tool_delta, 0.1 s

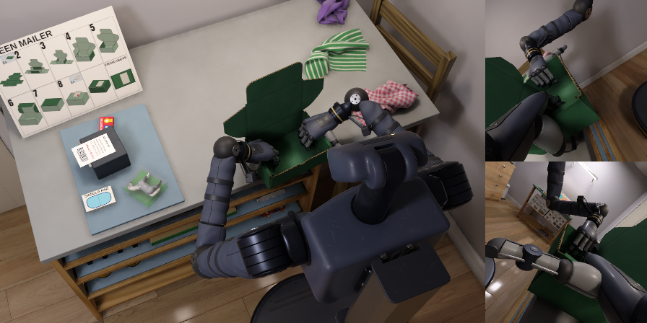R 208 1496 946, -31 94 -13, -83 -34 -44, 19, tips 121 -1 29, 20 37 110, 7 28 99, -7 30 101, -27 39 96. L 68 1485 866, 7 100 4, -87 8 -49, 48, tips 15 -17 124, 21 -79 125, 4 -79 126, -13 -78 122, -27 -78 109. Base. Camera 2307, 0 86 52, 100 0 0

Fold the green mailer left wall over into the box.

R505495515498504502496t501504498i500500500m500500499r500500499l504500500 L500504503500500500496t500496500i500500500m500501500r500502500l500505500 B500500500
